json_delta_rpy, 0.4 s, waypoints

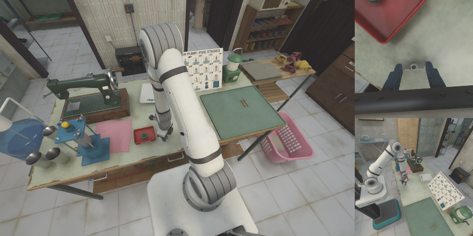R 414 72 23, 0 0 -100, 75 -66 -1, 45. Base. Camera -7 128 802, 56 -17 -81, -30 -96 0

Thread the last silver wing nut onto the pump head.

{"arm": {"position": {"x": 0.3, "y": 0.4, "z": -7.0}}, "base": {"forward": 0.1, "left": 0.0, "turn_left": 0.0}}
